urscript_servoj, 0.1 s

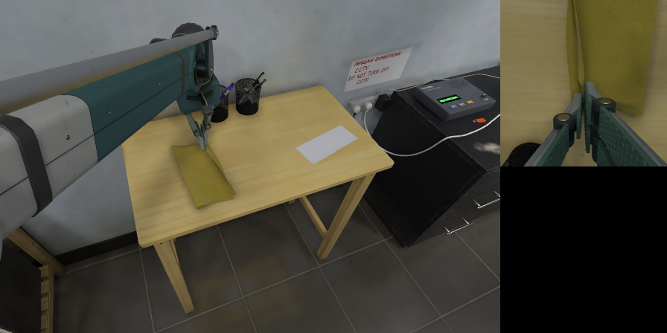R joints 74 69 111 0 90 -31, 343 -1118 782, 0 0 -100, 68 73 0, 2. Torso joints 121. Camera -25 -568 1422, 23 -61 -76, -92 -39 4
servoj([1.2987, 1.1985, 1.9448, 0.0028, 1.5729, -0.5449])
rq_move(252)
set_torso([0.121])

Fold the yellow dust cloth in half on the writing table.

servoj([1.2986, 1.1994, 1.9442, 0.0029, 1.5736, -0.5445])
rq_move(214)
